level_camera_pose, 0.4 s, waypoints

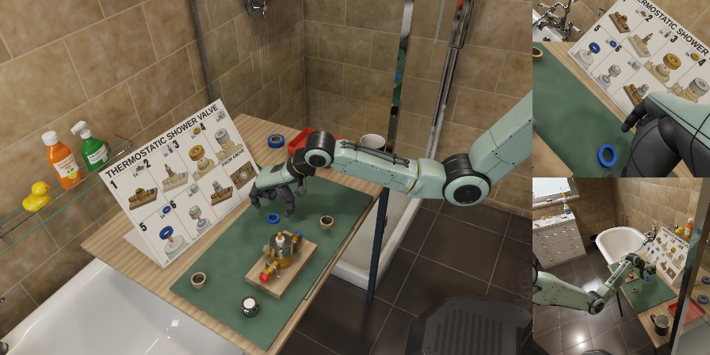R -52 814 815, -4 100 2, -91 -4 41, 46, tips 20 12 146, 20 103 149, 8 52 90, -13 48 80. Camera 1691, -6 65 76, 100 9 0
R487704454496600502409496541046t500500500i500500500m500500500r500500500

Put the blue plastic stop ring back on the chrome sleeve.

R487705454496600502409496541028t502511483i502487482r500500499
